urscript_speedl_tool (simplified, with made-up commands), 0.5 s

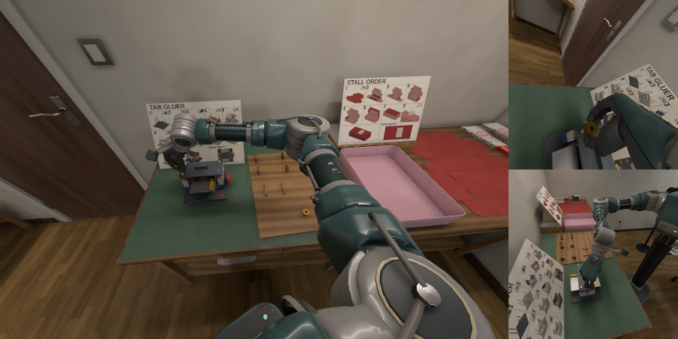R -282 462 439, -1 100 0, -82 0 58, 22, tips 14 27 124, 24 63 125, 7 64 126, -10 41 61, -22 40 55. Base. Head -30 47. Camera 619, 0 73 68, 100 0 0

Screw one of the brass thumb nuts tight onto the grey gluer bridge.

speedl(in_tool([0.006, -0.004, 0.008, 0.00, 0.00, 0.00]), a=5)
rq_move(242)
set_thumb([0.000, 0.004, 0.000])
set_index([-0.001, -0.004, 0.000])
set_middle([-0.001, -0.003, -0.001])
set_ring([0.000, 0.003, -0.005])
set_little([0.000, 0.004, -0.007])
set_base([0.000, 0.000, 0.000])
set_head([0.00, 0.00])
